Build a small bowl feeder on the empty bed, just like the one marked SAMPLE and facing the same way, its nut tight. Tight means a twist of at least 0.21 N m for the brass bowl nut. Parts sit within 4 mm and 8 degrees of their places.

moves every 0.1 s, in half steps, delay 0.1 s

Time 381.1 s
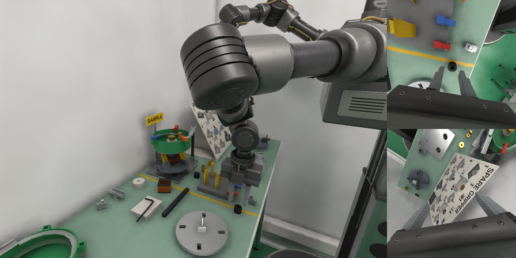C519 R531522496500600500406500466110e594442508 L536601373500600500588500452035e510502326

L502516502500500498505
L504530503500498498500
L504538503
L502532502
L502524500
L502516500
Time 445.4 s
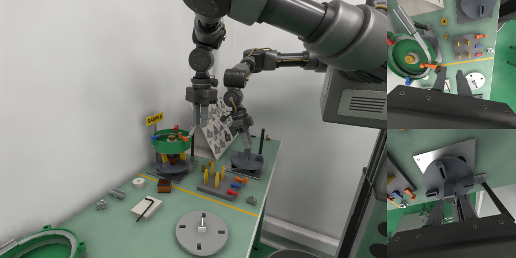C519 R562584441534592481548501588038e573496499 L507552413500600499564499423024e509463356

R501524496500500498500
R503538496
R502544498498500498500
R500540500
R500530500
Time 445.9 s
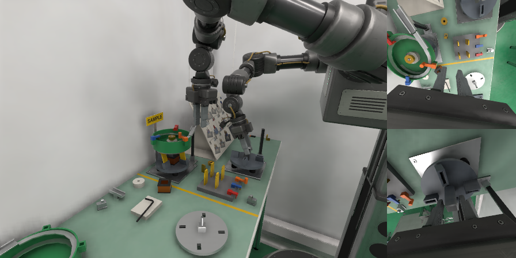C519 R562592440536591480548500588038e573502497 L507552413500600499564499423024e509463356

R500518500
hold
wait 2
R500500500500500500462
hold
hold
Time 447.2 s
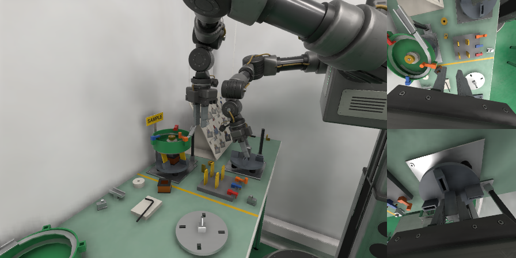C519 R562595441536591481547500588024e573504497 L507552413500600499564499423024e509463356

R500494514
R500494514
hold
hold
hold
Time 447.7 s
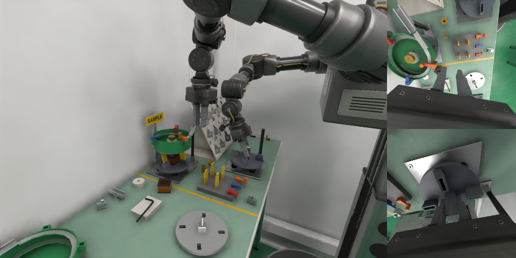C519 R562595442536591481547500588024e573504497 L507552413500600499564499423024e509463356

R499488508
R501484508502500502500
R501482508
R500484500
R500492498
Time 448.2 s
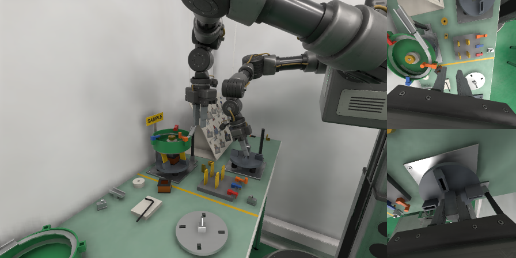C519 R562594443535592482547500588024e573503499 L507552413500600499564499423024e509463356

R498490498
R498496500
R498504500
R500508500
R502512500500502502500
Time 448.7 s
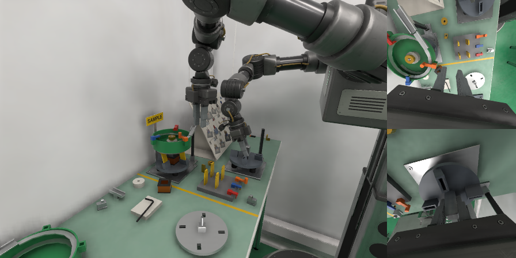C519 R561595443536592482547499588023e573503497 L507552413500600499564499423024e509463356

R502512500
hold
hold
R502502500
R502492500
R504486501
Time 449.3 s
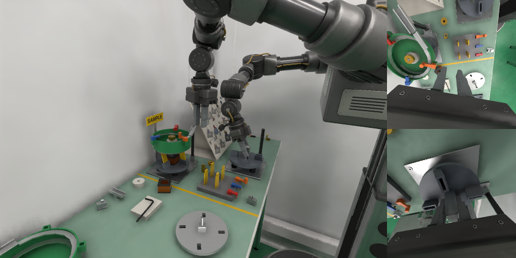C519 R561595443535592482547499588024e573503497 L507553413500600499564499423024e509463356

R502480500
R500480502
R498484502 L504496499
R498490500
R499492496
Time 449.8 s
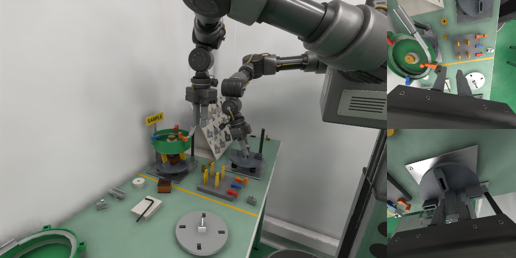C519 R561594443535592481548500588024e573503499 L507552413500600499564499423024e509463356

R501490494
R504490497
R506490499
R506490503
hold
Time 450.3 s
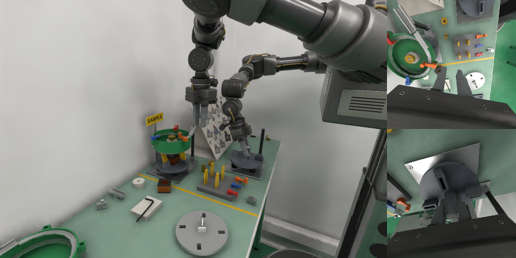C519 R562594443534592481548500588024e573503499 L507552413500600499564499423024e509463356

R501490504
R499490504
R497490504
R497492504500500498500
R496492499
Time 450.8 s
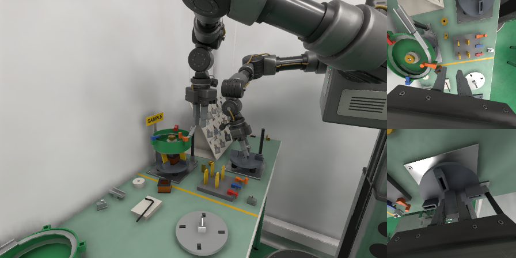C519 R562594443535592481547500588024e573503499 L507552413500600499564499423024e509463356

R498494500
R500498500
R502500500500500500500
R502502502
hold
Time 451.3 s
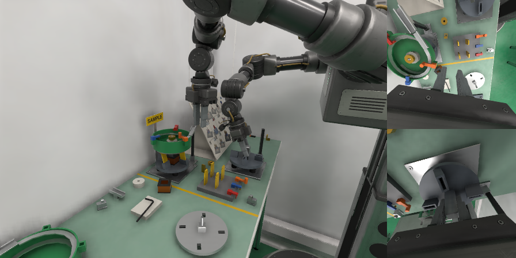C519 R561596443535592481548500588024e573504498 L507552413500600499564499423024e509463356

hold
hold
R502498502
R502502502
hold
R502504502
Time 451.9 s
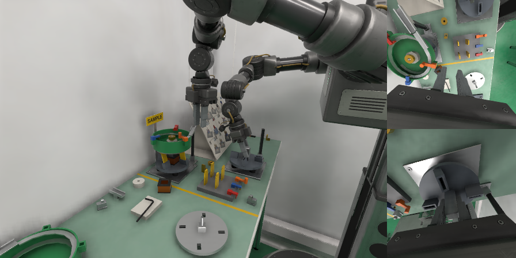C519 R561596443535592481548500588024e573504498 L507552413500600499564499423024e509463356

hold
hold
R502514502500500500515 L494516481500490500540
R502510502500500500512 L489532458500480500500
R504488503 L477556432500466500500
R500452498 L464570421500458500500
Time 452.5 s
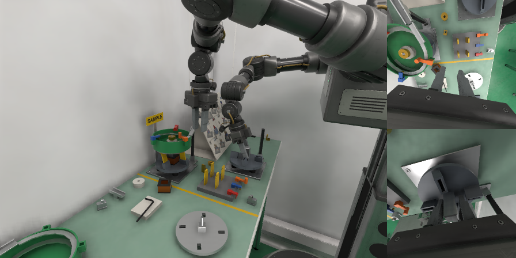C519 R562596443535592481548500588036e573505498 L505558406500600499573500431044e508467350

R500420502e500440518 L454586423500448500500
R499402506502502500500e500420518 L447592441500444500500
R498388514504504501500e506396517 L436598467500444500500
R496378518504506503500e513394520 L424598494500444502500
R495374520504506503500e520392517 L421594520500448502500
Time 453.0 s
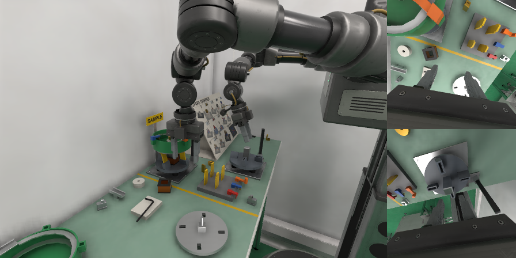C519 R561569446533593482550499586036e575484503 L489583394501600499597499476064e506484343

R493372521504508503500e527386512 L425584534500454502500
R492378531508512503500e531392510 L441564537502464502500
R488390545511518506500e536404515 L458544531502474502500
R482432576517530508500e542424530 L473526523502484502500
R471474609522540515500e544448546 L482516516500490502500
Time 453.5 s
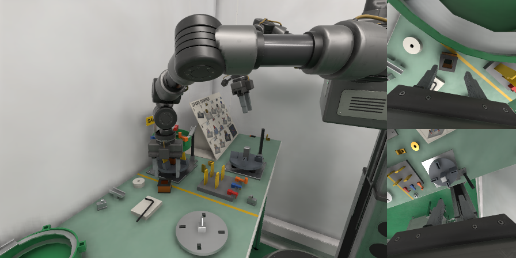C519 R558545455526596486561495579036e583460508 L477596400501600500600499500064e504495355

R463500630524548519500
R458506634521550521500
R459510624519548521500
R465514608517542520500
R475524579514532516500
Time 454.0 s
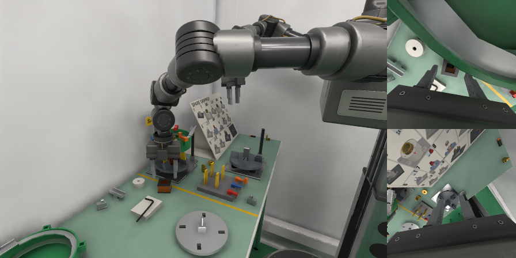C519 R548547488504600497589498545036e592457522 L476597401500600499600500502064e504496357

R485532552509522511500 L500500500
R492532529505512507500
R496522518503506504500
R497510508
R500502502
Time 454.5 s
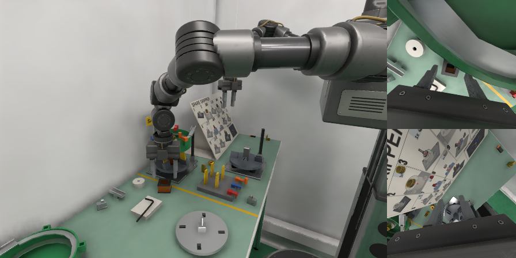C519 R546552494499600500593500537036e593461526 L476597401500600499600500502064e504496357

R502498500500500500500
hold
R500500500
L500508500
L498522498
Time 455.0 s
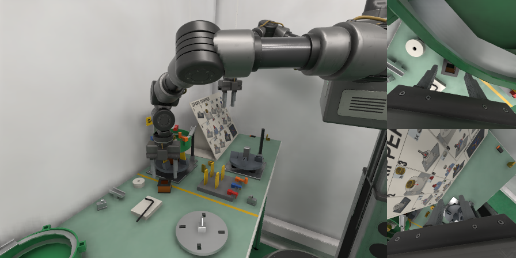C519 R546552494500600500593500537036e593461527 L476597401500600499600500502064e504496357

L498534498
L498536498502500500500
L498530498
L498520500
L500510500
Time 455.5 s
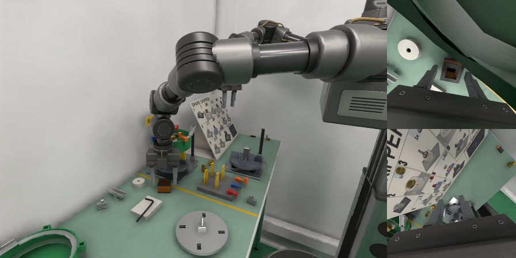C519 R546552494500600500593500537036e593462526 L476605401500600500600500502064e504501358

hold
hold
L500500500500500500460
L500500500500500500460
L500500500500500500460
L500500500500500500460
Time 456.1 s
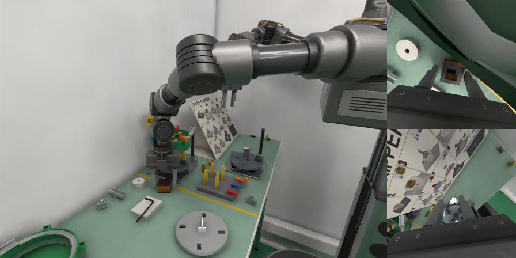C519 R546552493500600500593500537036e593462526 L476605401500600500600500502048e504502358

L500500500500500500490
L500500500500500500490
L502494500500500500490
L504472499
L508444497500502500500e496458483
L525414491500504500500e499434466
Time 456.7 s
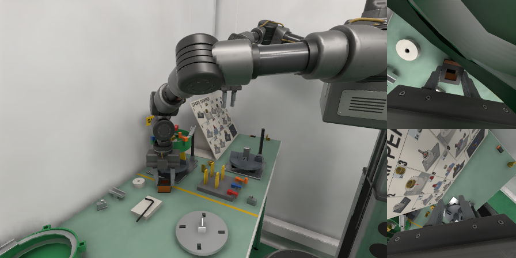C519 R545552494500600500593500537036e593462526 L476601401500600500600500501046e504498356

L547396484500504500500
L563390480500506500500
L572394477500508500500
L587410471498510498500
L599428469498512498500
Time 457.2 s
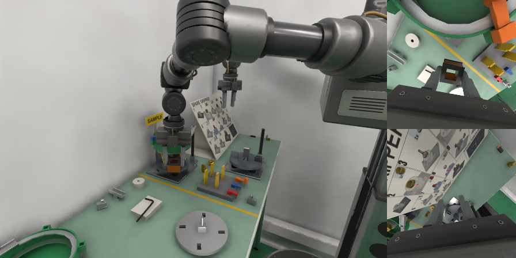C519 R546552493500600500593500537036e593462527 L489578397499600501600501496046e506482342

L615458469498514498500e514468455
L623482472500514498500
L625498482500516498500
L625500498500518498500
L626502521498520498500
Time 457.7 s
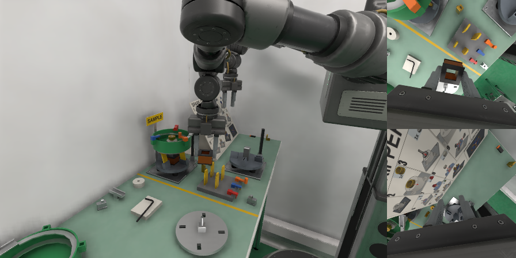C519 R546552493500600500593500537036e594462526 L520571391499600501598501483046e508479337

L621500542498520498500
L612498567500520498500e489488642
L598498584500518498500e501486660
L586500598500518500500e512490669
L575502607500518500500e527498665
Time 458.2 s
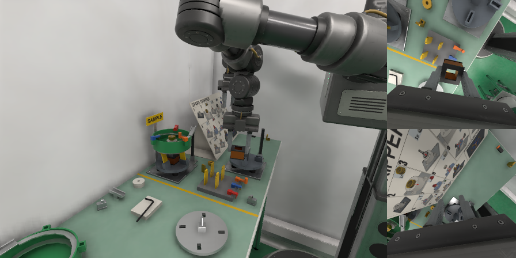C519 R546552494500600500593500537036e593462526 L546571408500600500594500467046e506476371

L562504613500516498500e533502644
L552508614500514498500e538508624
L542518608500512500500e542520612
L535528599502512500500e540528594
L526528578502508500500
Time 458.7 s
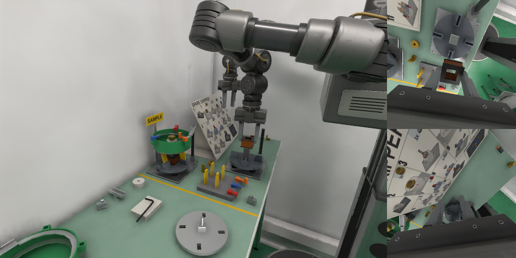C519 R546552494500600500593500537036e593461526 L557574432500600499590500457046e515479402

L517524555502506500500
L508514533502504500500
L504510519
L501504508
hold
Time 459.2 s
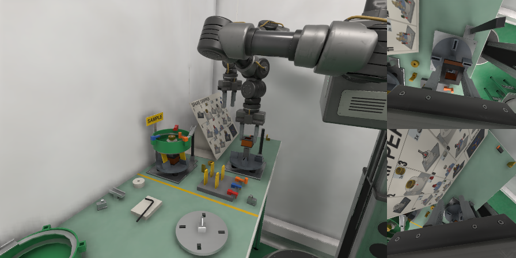C519 R546552493500600500593500537036e593462526 L560579443500600500588500453046e518483409

hold
hold
L502506498
L502514498498500500500
L504518499
L502516500
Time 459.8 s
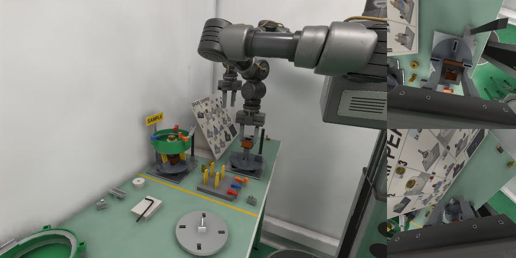C519 R546552493500600500593500537036e594462527 L560581443500600499588499453046e518486410

L500512500
L500510500
hold
hold
hold
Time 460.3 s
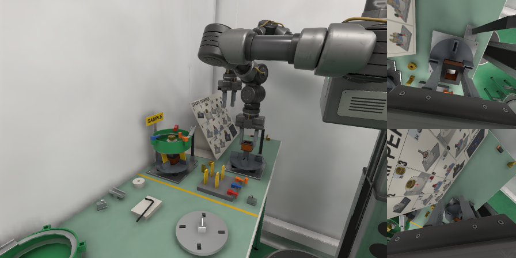C519 R546552494500600500593500537036e594462527 L560584443500600499588500453046e518487410

L500510500
L500522500
L502528498
L500528498
L502528500
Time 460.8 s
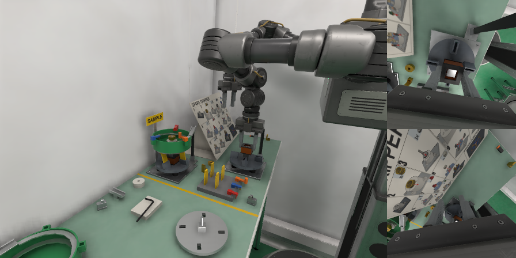C519 R546552494500600500593500537036e594462527 L560590443500600499588500453046e518492410

L502528500
L502526500500500502500
L500526498
L500522500
L500516500
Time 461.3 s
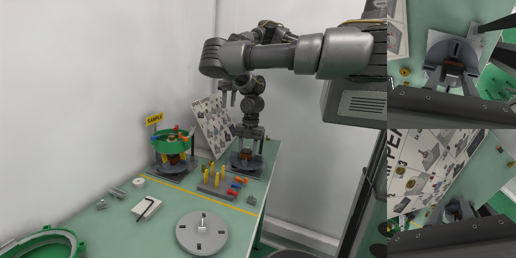C519 R546552494500600500593500537036e593462526 L560596444499600499588500453046e519498411

L502508500
hold
hold
L500506498500500500514
L500506498500500500504e502498502
hold
